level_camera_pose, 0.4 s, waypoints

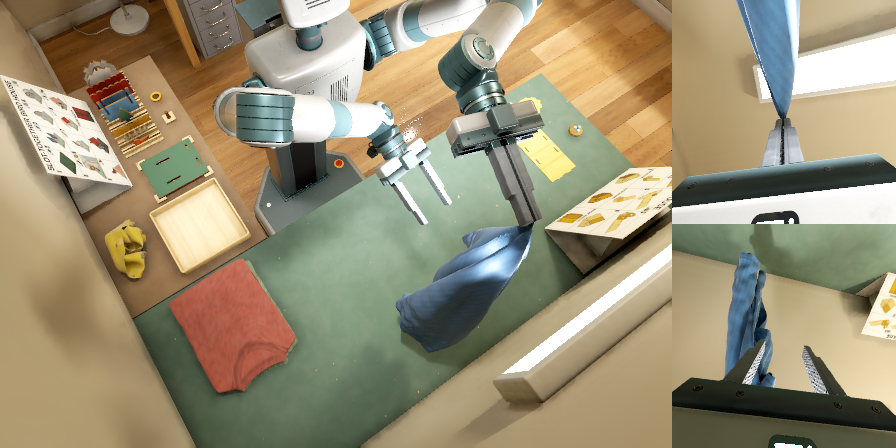R 246 1013 421, 57 44 -69, 77 0 64, 70. L 282 603 242, 27 10 -96, 96 0 27, 3. Base. Camera 1452, 1 94 35, 100 -1 0
R561753355557544431577500564070 L570651311527510404596500527003 B500500500

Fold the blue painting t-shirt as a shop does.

R561753355558544431577500564070 L571651310527509404596500527005
